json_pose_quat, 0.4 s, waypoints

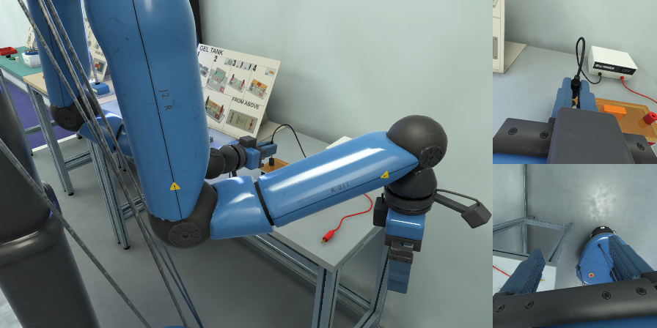R 385 -363 161, 10 -5 -99, -85 -52 -6, 94. L 489 137 115, 96 20 -21, 20 -98 0, 13. Base. Camera -57 -587 619, 46 72 -52, 83 -55 -3
{"right": {"position": [0.385, -0.363, 0.161], "rotation": [0.004, -0.871, 0.488, -0.058], "gripper": 0.094}, "left": {"position": [0.489, 0.137, 0.115], "rotation": [0.063, -0.774, -0.079, -0.625], "gripper": 0.013}, "base": [0.000, 0.000, 0.000]}

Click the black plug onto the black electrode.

{"left": {"position": [0.489, 0.137, 0.106], "gripper": 0.000}}
